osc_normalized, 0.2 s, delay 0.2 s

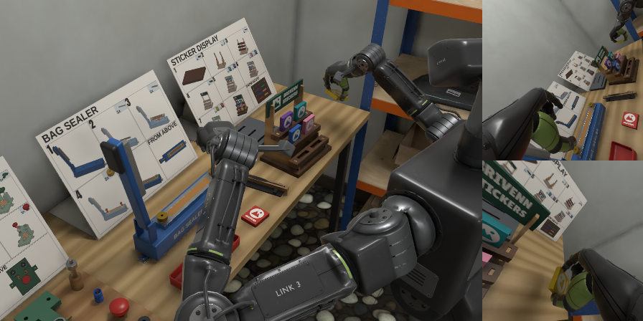R 629 -396 145, 13 -20 -97, 99 -9 15, 29, tips 15 16 124, 16 76 125, 6 45 63, -10 43 56, -22 42 51. L 439 235 299, 39 -11 -91, -78 48 -39, 41, tips 15 -8 124, 14 -85 125, 6 -43 74, -10 -41 66, -21 -39 60. Base. Camera -242 778 946, 60 -53 -60, -66 -75 0

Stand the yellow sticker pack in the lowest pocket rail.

[-0.052, 0.070, 0.119, 0.135, -0.049, -0.170, 0.70, 0.000, 0.000, 0.000, 0.000, 0.000, 0.000, 0.000, 0.000, 0.000, 0.000, 0.000, 0.000, 0.000, 0.000, 0.000, 0.000, 0.000, 0.000, 0.000, 0.000, 0.000, 0.14, 0.000, 0.000, 0.000, 0.000, 0.000, 0.000, 0.000, 0.000, 0.000, 0.000, 0.000, 0.000, 0.000, 0.000, 0.000, 0.000, 0.000, 0.000]
